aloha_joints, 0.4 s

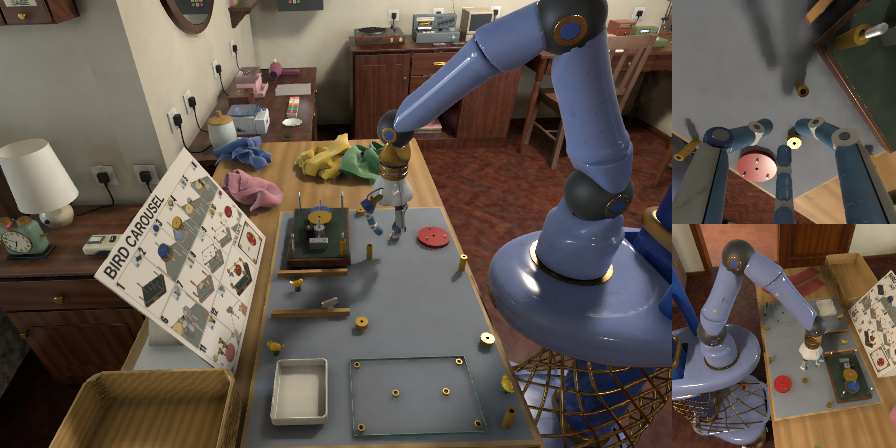R joints -10 21 -30 119 15 44 42, 432 -108 77, 0 0 -100, 30 -95 0, 30, tips 0 -23 147, 20 12 147, -20 12 147. Torso joints 515. Base. Camera 554 653 648, 0 -81 -58, -100 1 -3
[-0.168, 0.370, -0.527, 2.072, 0.267, 0.767, 0.742, 0.21, 0.000, -0.023, 0.147, 0.020, 0.012, 0.147, -0.020, 0.012, 0.147, 0.515, 0.000, 0.000, 0.000]

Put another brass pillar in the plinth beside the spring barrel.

[-0.186, 0.467, -0.493, 1.926, 0.298, 0.822, 0.799, 0.22, 0.000, -0.023, 0.147, 0.020, 0.012, 0.147, -0.020, 0.011, 0.147, 0.515, 0.000, 0.000, 0.000]
